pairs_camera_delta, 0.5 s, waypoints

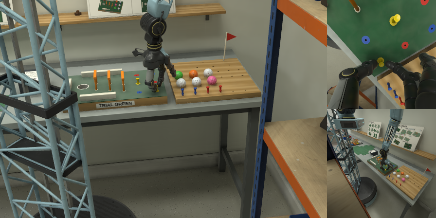R -30 -104 1765, 4 81 59, 47 -54 70, 20, tips 0 -22 175, 30 106 170, 0 20 177, -30 106 171. Base. Camera 832, -3 -87 -50

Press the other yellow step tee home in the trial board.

position x=+5 y=-32 z=-5 grip=+4 thumb thumb_x=+0 thumb_y=-3 thumb_z=+0 index index_x=+0 index_y=+18 index_z=-12 middle middle_x=+0 middle_y=+2 middle_z=+1 ring ring_x=+0 ring_y=+18 ring_z=-14 | base forward=+0 left=+0 turn_left=+0.0
